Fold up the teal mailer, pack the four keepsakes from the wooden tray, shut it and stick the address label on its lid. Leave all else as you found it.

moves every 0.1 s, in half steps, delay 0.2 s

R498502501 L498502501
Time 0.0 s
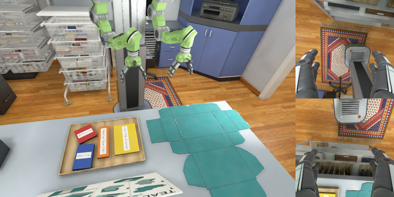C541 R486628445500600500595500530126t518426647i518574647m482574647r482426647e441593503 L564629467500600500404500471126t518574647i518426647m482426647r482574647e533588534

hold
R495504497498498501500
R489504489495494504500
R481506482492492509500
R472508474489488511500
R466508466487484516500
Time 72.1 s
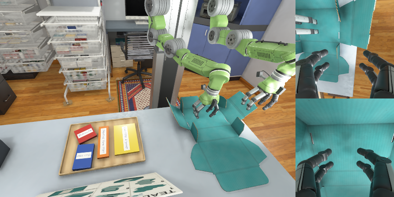C541 R585644387500600500598500519063t518460647i518539647m482540647r482461647e544581453 L635615374487599499598513517083t518552647i518453647m482453647r482545646e627564451

Rt500483500i500519500m500518500r500481500 L480526478499500493500t500491500i500512500m500512500r500492500
Rt500481500i500519500m500518500r500482500 L477532480499500493500t500491500i500505500m500505500
Rt500484499i500516499m500516499r500484499 L470548481500500490500t500489500i500505500m500505500r500495500
Rt500491499 L460562478500500487500t500489500i500504500m500504500r500495500
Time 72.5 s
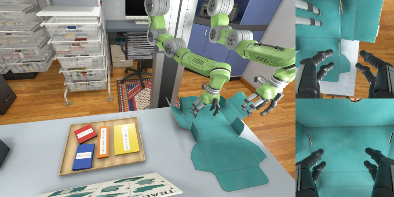C541 R586643388500600500598500519107t518438647i518561647m482561647r482439647e544581454 L632619368492600500598508517060t518542647i518466647m482466647r482535647e625564445

Ri500504500r500496500 L466554486501500489500t500498500i500507499m500507499r500494500
Rm500501500 L482526496t500499500i500501500m500501500r500499500
Lt500498500i500502500m500502500r500499500
Lt500493499i500506499m500506499r500494499
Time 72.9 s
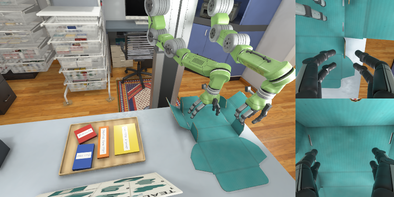C541 R586644388500600500598500519126t518426646i518574646m482574646r482426646e544581454 L626629364499600501599500517045t518533647i518471647m482472647r482529647e620567441

Lt500497500i500499500m500499500r500499500
Li500498500r500501500
hold
L498498504
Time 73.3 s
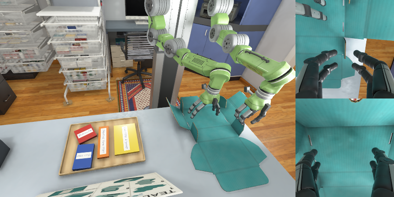C541 R586644388500600500598500519126t518426646i518574647m482574646r482426647e544581454 L626629364499600501599501517039t518528646i518473646m482474646r482527646e620567442

L498494507
hold
hold
hold
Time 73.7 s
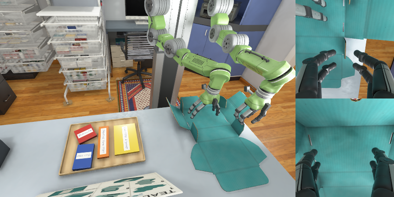C541 R586644388500600500598500519126t518426646i518574647m482574646r482426647e544581454 L625628364499600500599501517042t518529647i518471647m482471647r482529646e620567442

hold
R500520503 L498518501t500497500i500503500m500503500r500498500
R501538504 L496536501i500504499m500504499r500497499
R501544504 L496544501t500494498i500509498m500509498r500491498
R498538501 L498542501499500498500t500496500i500504500m500504500r500496500
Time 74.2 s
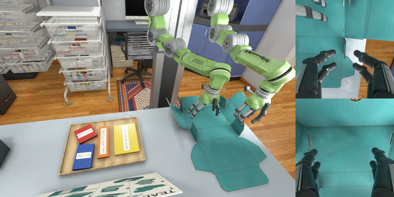C541 R586644388501600500598500519126t518426646i518574647m482574646r482426647e544581454 L625628364499600500599501517042t518529647i518471647m482471647r482529646e620568442

R496536501 L500540503t500496500i500503501m500503501r500497501
R494546502t500501501 L500538503t500497501i500502501m500503501r500498501
R494548502 L499538496t500496500i500504500m500504500r500496500
L499540493t500496500i500504500m500504500r500496500
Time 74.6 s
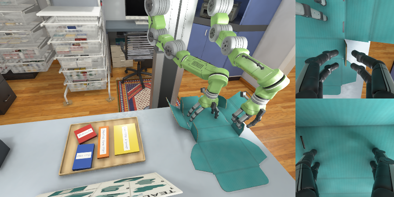C541 R587650388501600499598499519126t519425646i518575646m482574646r482425646e544583453 L625637365500600501599500517030t518523646i518477646m482477646r482524646e619571442

L500528490t500499500r500498500
Rt499502501r500502501 L499516493t500496499i500507498m500508498r500493498
Rt499503502i500499501m500500501 Lt500500501i500501500m500501500r500499500
Lt500496499i500505499m500505499r500495499
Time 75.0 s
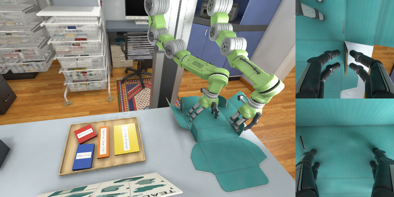C541 R587650388501600500598499519126t519425646i518575646m482574646r482425646e545583452 L625643365500600500599500517022t518519646i518481646m482481647r482520646e619572441

Ri500498501r500503502 Lt500501500i500498501m500497501r500501501
Rt498503501r500503501 Lt500501500r500501501
Rr500503501 L501510494
Rt498504501 L501514492
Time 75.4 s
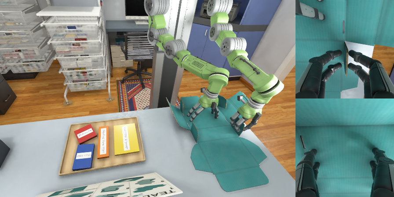C541 R587650388501600499598500519126t519425647i518575647m482574647r482425646e545583452 L625643365500600500599500517015t518516646i518485646m482485646r482516646e619572441

Rm500499500r500503501 L501516489
hold
Ri500497501
Rt498505502
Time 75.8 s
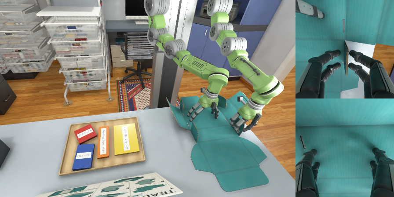C541 R587650388501600499598500519126t519425646i518575646m482575647r482425646e545583452 L625644364500600500599500517019t518518646i518483646m482482646r482518646e620572440

Rr500504501
Rr500504502 Lt500499500i500501500m500501500r500499500
Ri500496502m500498501 Lt500496500i500504500m500505500r500495500
hold
Rt498506503 Lt500496500i500505500m500505500r500495500
Lt500496500i500505500m500505500r500495500
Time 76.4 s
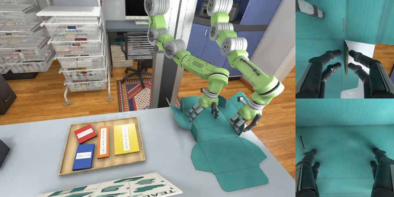C541 R587650388500600499598500519126t519425646i518575646m482575646r482425646e545583452 L625644364500600500599500517015t518516646i518484646m482485647r482515647e620572440

Ri500495502m500497501r500505502 Lt500496500i500505500m500505500r500495500
Rt497506502 Lt500496500i500505500m500505500r500495500
Lt500496500i500505500m500505500r500495500
Rt497507502 Lt500496500i500505500m500505500r500495500
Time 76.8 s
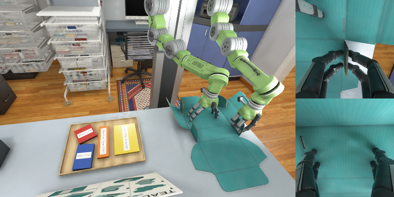C541 R587650388500600499598500519126t519425647i518575646m482575646r482425647e545583452 L625644364500600500599500517005t518511646i518490647m482490647r482510647e620572440

Li500500499m500501500r500500499
Lt500493496i500512494m500513494r500487493
Ri500494503 Lt500483490i500526485m500526484r500473484
Rm500496502 L501510494500500500500t500475484i500536475m500537473r500463474
Ri500493503 L498502501490500497500i500535476m500536475r500464476
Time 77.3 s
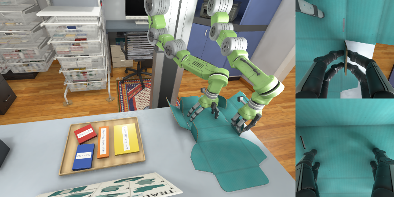C541 R587650388500600499598500519126t518425646i518575646m482575646r482426647e545583452 L625644364500600500599500517000t518508647i518492647m482492648r482508647e620572440

Rt498508503r500505502 L496492511479500496500t500477486m500535476
L495486522472500494500
L495484527471500495500
L495486529473500495500
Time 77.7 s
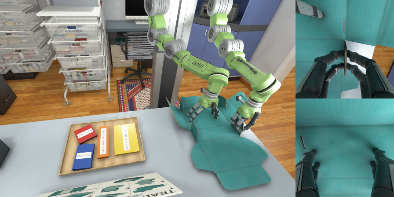C541 R587650388500600499598500519126t518425646i518575646m482575646r482426647e545583452 L624643365501600493598500517000t518506645i518494646m482494646r482506646e619578446

Ri500492503m500495502 L493488531476500496500
L491490530479502496500
Rt498509503r500506502 L490492533483502495500
L490496533493502498500
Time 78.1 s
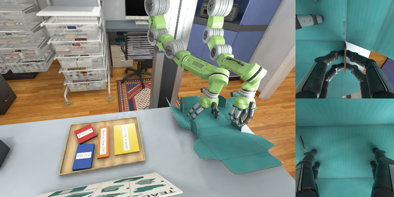C541 R587650388500600500598500519126t518425646i518575646m482575646r482426647e545583453 L624640369504596473598500518000t518506646i518494646m482494646r482506646e617591464

Ri500491503 L489500531
Rm500494502 L488506533506500501500i500536474r500465477
L487512536
Ri500490503 L488516537
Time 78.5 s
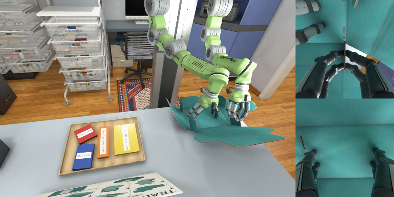C541 R587650388500600500598500520126t518425646i518575646m482575646r482426646e545583452 L623637375507592461598500517000t518506645i518493647m482494646r482507646e616596475

Rt498510503 L490522536
L490528536
Rm500493503 L490534533
Rt498511504i500490504 L491540530
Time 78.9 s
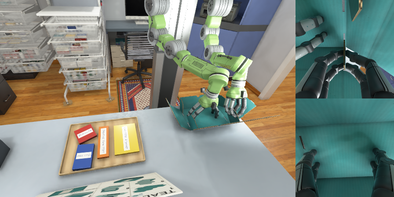C541 R587650388500600499598500520126t518425646i518575646m482575646r482425646e545583452 L622637381507591460598500518000t518506645i518493647m482495645r482507646e615598481

Ri500489504r500507503 L491542525
Rt498512504 L492542519
Rm500492503
hold
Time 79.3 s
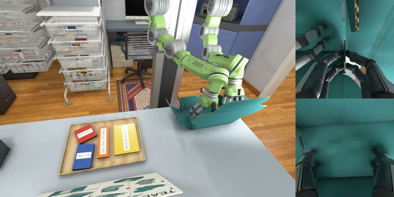C541 R587650388500600499598500520126t518425646i518575646m482575646r482426646e545583452 L621638385507591458598500518000t518506646i518494647m482496644r482508645e615600486

Rt498512504
Rt498513504i500488504
Ri500488505m500491503 L497542510
L497546512
R494548502503504500500i500487505 L496550514
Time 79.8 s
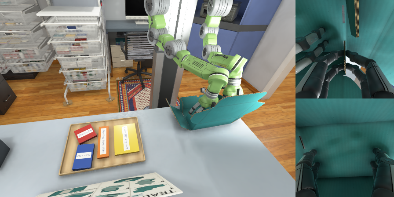C541 R587650388500600499598500520126t518425646i518575646m482575646r482426647e545583452 L621639386508590458598500518000t518507646i518494647m482496644r482508645e615600487

L496554514
Rt499513504 L496556514i500535475m500532479r500464477
Rt499514504 L496560514
Ri500486505
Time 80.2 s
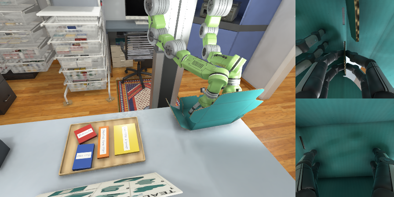C541 R587650388500600499598500520126t518425646i518575646m482575646r482426647e545583452 L620639387508590457598500518000t518507646i518494647m482496643r482508645e615601488

Rm500491504
Rt499514505
L498550504
Ri500485505r500507502
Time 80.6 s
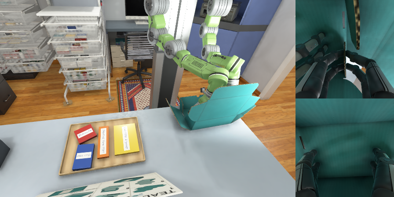C541 R587650388500600499598500520126t518425646i518575646m482575646r482426647e545583452 L620641388508590457598500518000t518507646i518494647m482496643r482508644e615601489

Rt500515505m500491503
R494542502t500515504
R494524502
R494508502t501507502i500494502m500496501r500504501 Lm500531481r500464479
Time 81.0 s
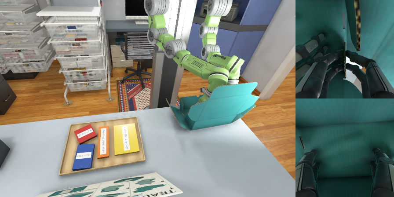C541 R587650388501600499598500520126t518425647i518575647m482574647r482426646e545583452 L620641388508590457598500518000t518507646i518494647m482496642r482508644e615602489

R494494502i500491503m500492503r500507503
R493482501500498500500t501504501i500491502m500490502r500509502
R492476499m500492502
R490476500500496500500t500501500m500496500r500504500
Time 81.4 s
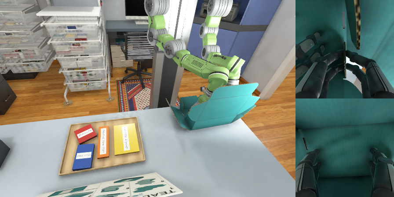C541 R586648389500600500598500519120t518432649i518568649m482569649r482432648e544583453 L620641388508591458598500518000t518506646i518494647m482496642r482508644e615601490

R488480501t500498498i500504497m500505497r500495497
R489476499502496499500t500504498i500500497m500500497r500500497
R486470496t500509498i500495497m500495498r500506498
R487462493t500512499i500492499m500491499r500510499
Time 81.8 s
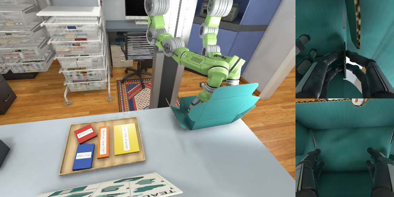C541 R584641390500600499598500521115t518433648i518564649m482565648r482436648e543581455 L620641388508591458598500518000t518506646i518494647m482496642r482508644e615601489

R487456493t500510499i500490499m500490499r500511499
R488454494t500507500i500488500m500489500r500512500
R483456495t500505500i500488500m500489500r500512500
R474462493t500504500i500488500m500488500r500513500
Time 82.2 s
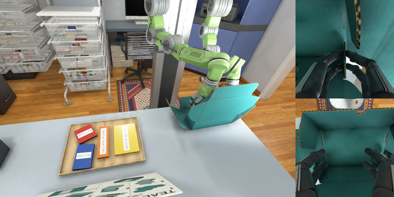C541 R581631389501600500597499522092t518447646i518555646m482555647r482447646e541577455 L620641388508591458598500518000t518506646i518494647m482496642r482508644e615601489

R456476489501500502500t500506500i500488500m500489500r500505500
R439488484t500507500i500488500m500488500r500507500
R428496480t500508500i500490500m500489500r500505500
R428510480t500509500i500493500m500489500r500510500
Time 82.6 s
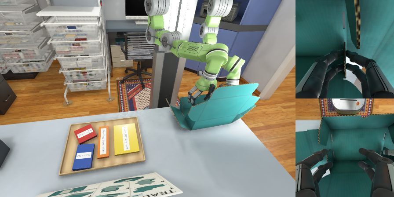C541 R574623388501600500597499522071t518453647i518540647m482541647r482459646e539573455 L620641388508591458598500518000t518506646i518494647m482496642r482508644e615601489

R439530484t500511500i500495500m500495500r500511500
R459538489t500512500i500495500m500495500r500505500
R481526492t500505500r500505500
Rt500505500
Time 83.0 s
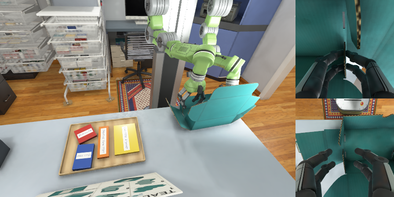C541 R560625385501600500597499522050t518465647i518531647m482531647r482469647e533574455 L620641388508591458598500518000t518506646i518494647m482496642r482508644e615601489

R502508496t500503499i500495499m500494499r500506499
Rt500501500i500499500m500499500r500501500
R503518498t500501500i500498500m500498500r500502500
R505540496t500506499i500491498m500491498r500509498
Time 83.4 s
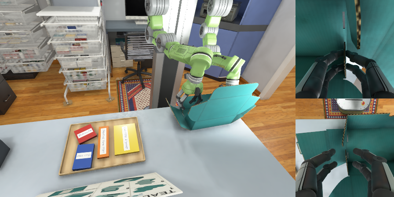C541 R559626384500600500597500522039t518472646i518527646m482526646r482473646e532576455 L620641388508591458598500518000t518506646i518494647m482496642r482508644e615601489

R508556497500498500500t500504500i500498500m500499500r500502500
R506562495t500504500i500494499m500494499r500505499
R506562495t500499501i500501501m500502501r500499501
R503560495t500502500i500498500m500497500r500502500
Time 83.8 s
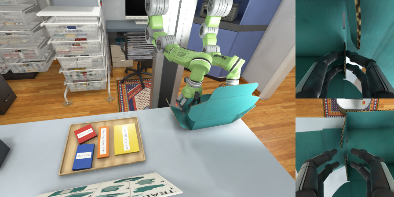C541 R560633384500600500597500523031t518476646i518522646m482522646r482478646e532578455 L620641388508591458598500518000t518506646i518494647m482496642r482508644e615601489

R503550495t500508498i500490497m500489497r500511497
R502532496t500501500i500499500m500499500r500501500
Ri500504501m500504501r500496501
hold
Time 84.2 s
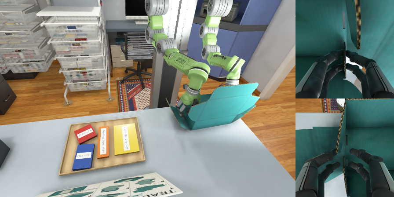C541 R561642384500600500597500523021t518480645i518517645m482516645r482483645e533583455 L620641388508591458598500518000t518506646i518494647m482496642r482508644e615601489

Rt500504500i500498501m500497501r500502501
Rt500504500i500496500m500496500r500503500
Rt500504500i500496500m500495500r500504500
Rt500504500i500496500m500495500r500504500
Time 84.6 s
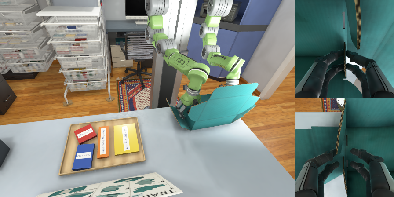C541 R561643384500600500597500523028t518478646i518522646m482521647r482478646e533583455 L620641388508591458598500518000t518506646i518494647m482496642r482508644e615601489

Rt500504500i500496500m500495500r500504500
Rt500504500i500496500m500495500r500504500
Rt500504500i500496500m500495500r500504500
Rt500504500i500496500m500495500r500504500
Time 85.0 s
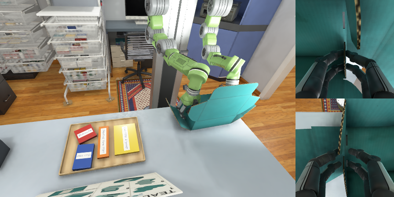C541 R561643384500600500597500523016t518484646i518516646m482514647r482484646e533583455 L620641388508591458598500518000t518506646i518494647m482496642r482508644e615601489

Rt500504500i500496500m500495500r500504500
Rt500504500i500496500m500495500r500504500
Rt500504500i500496500m500495500r500504500
Rt500504500i500496500r500504500
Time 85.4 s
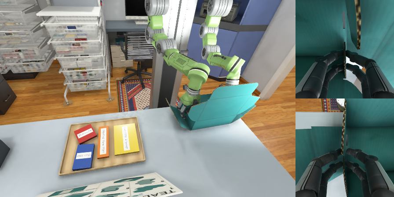C541 R561643384500600500597500523006t518489646i518511646m482508647r482489646e533583455 L620641388508591458598500518000t518506646i518494647m482496642r482508644e615601489

R502510496t500505500i500495500m500500499r500499500
R505516496t500501500i500499500m500497499r500502500
R506522495t500506497i500491496m500488495r500511496
R506526495t500512493i500482490m500480490r500521490
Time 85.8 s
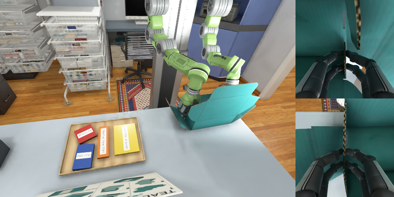C541 R561643384500600500597500523000t518492647i518508647m482506647r482489647e533583455 L620641388508591458598500518000t518506646i518494647m482496642r482508644e615601489

R506528495t500516491i500476486m500476486r500526486
R505532496m500477487
R502536496
R501540494i500478488m500477487r500524487
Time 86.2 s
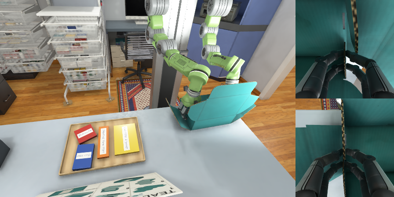C541 R562645383500600499597500523000t518494646i518507646m482504646r482491646e533584455 L620641388508591458598500518000t518507646i518494647m482496642r482508644e615601489

R499544496
R499546496
R499544498
hold
